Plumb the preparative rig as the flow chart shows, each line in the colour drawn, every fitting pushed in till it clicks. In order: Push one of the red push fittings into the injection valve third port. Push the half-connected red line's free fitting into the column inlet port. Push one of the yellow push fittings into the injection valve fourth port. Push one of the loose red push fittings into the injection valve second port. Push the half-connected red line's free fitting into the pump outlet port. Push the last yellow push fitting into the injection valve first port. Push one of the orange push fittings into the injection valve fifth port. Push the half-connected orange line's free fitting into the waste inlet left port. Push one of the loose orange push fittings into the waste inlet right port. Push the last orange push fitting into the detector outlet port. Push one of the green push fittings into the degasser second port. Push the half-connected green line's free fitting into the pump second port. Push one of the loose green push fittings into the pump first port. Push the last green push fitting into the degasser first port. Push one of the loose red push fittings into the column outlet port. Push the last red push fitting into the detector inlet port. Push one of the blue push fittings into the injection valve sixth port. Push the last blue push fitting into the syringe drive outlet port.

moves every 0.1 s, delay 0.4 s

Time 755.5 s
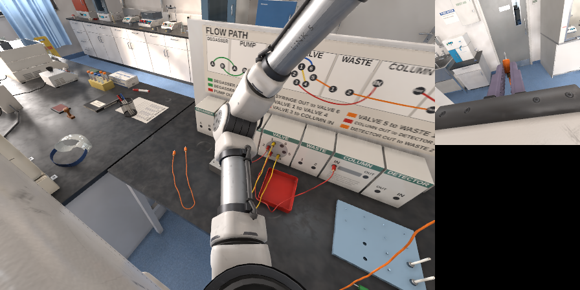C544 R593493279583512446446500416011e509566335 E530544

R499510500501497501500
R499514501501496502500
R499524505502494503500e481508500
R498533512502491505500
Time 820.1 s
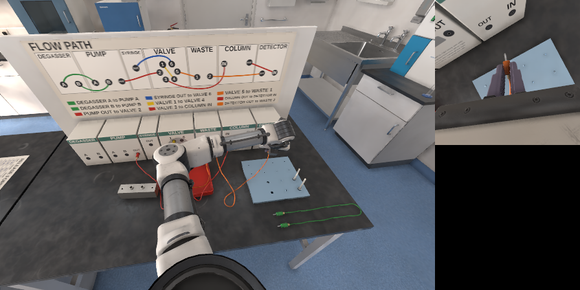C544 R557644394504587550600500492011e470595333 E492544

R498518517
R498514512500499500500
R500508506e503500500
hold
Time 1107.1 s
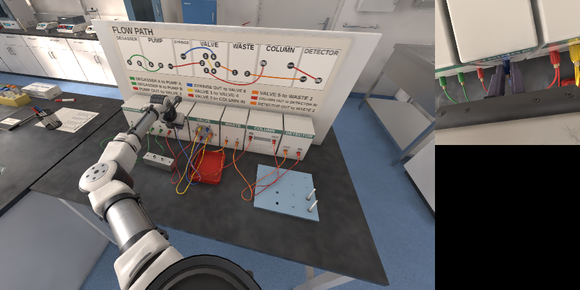C544 R451640429512587547597500476011e434591312 E489544

hold
hold
R501500500500500500515
hold
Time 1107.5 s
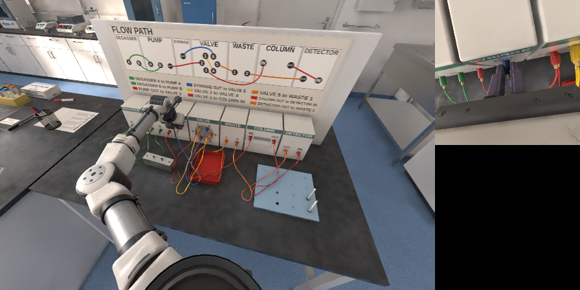C544 R451640428512587549597500477011e433591310 E489544

hold
hold
hold
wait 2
Re501506500
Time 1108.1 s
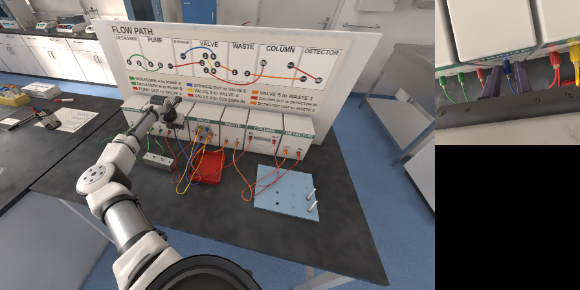C544 R451640428512587549597500477026e433591310 E489544

Re503513501
R500498498e502515499
R498489493e497509495
R496480485
R493475474501499500500
R490475463503498499500
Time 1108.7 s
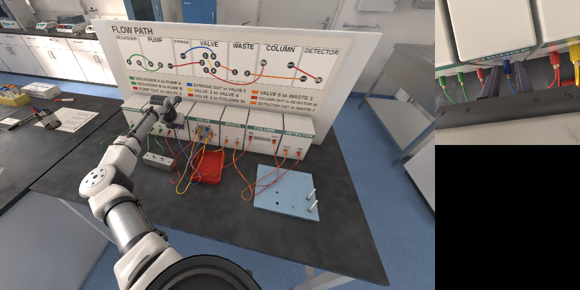C544 R451640428512587548597500477026e433595310 E489544

R487480454504497499500
R486484448505496499500e469508448
R484486446505496499500e472509444
R483486446505496498500e477510443
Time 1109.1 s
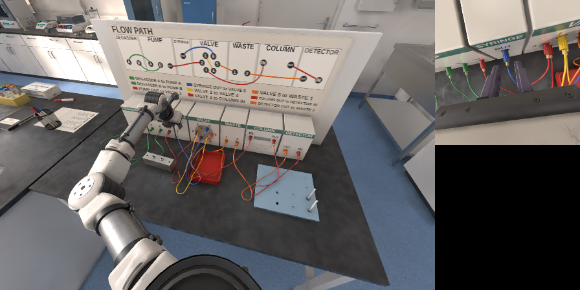C544 R449631418511586550598500478026e426596301 E489544

R481487447505497498500e482511443
R480488447505497499500
R479488447505496499500
R478488448505496499500
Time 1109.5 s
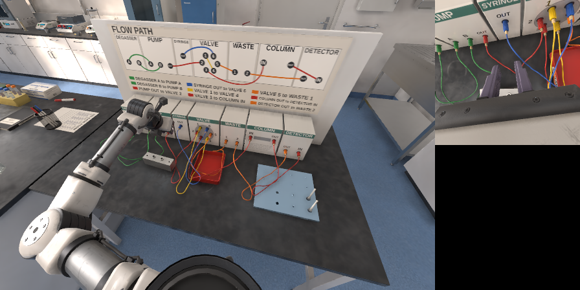C544 R442624397509581558599501484026e414599279 E489544

R478488448505496499500e499510442
R479489448505496499500
R479488447505496499500
R479488447505496499500
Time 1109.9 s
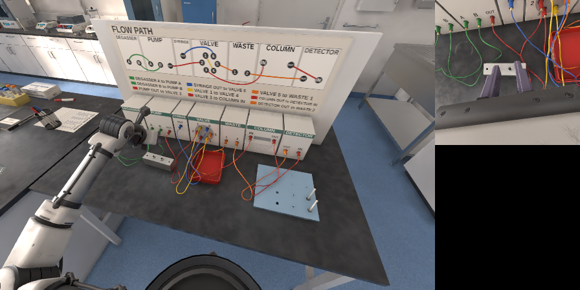C544 R434619375506576564599501489026e411605255 E489544

R478488448505496499500e516512444
R479489450505496499500
R480490453504497500500
R483492458504497500500
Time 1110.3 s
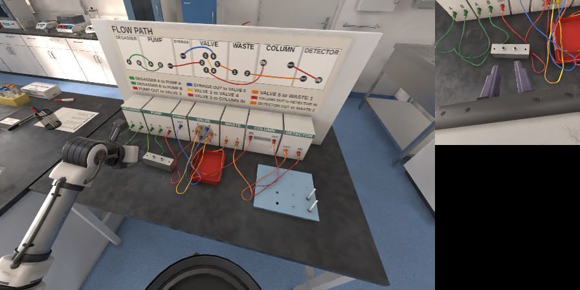C544 R426614354503571570600501495026e414611231 E489544

R486493465503498500500
R490495474503498499500e516506477
R494497486
hold
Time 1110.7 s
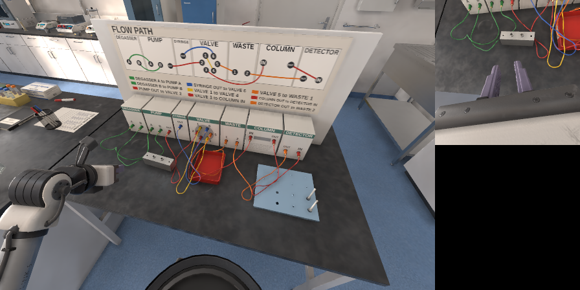C544 R418609334499566575600501500026e422616212 E489544

hold
hold
hold
hold
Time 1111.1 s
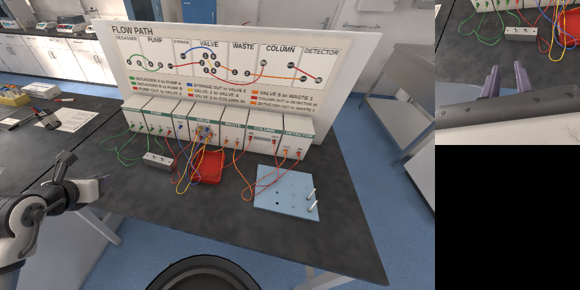C544 R415608327498564577600500502026e427618206 E489544

hold
hold
hold
hold
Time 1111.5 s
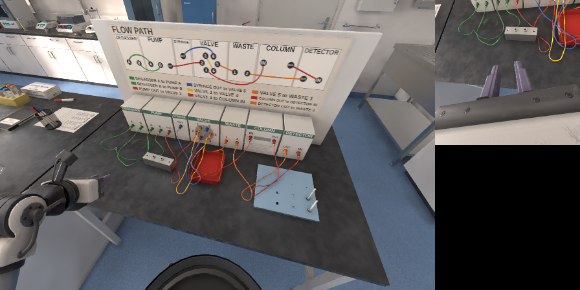C544 R415608327498564577600500502026e427618206 E489544

hold
hold
hold
hold
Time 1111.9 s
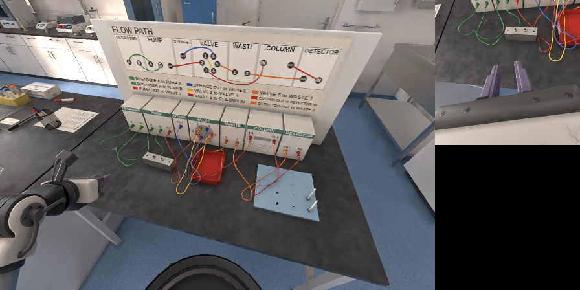C544 R415608327498564577600500502026e427618206 E489544

done
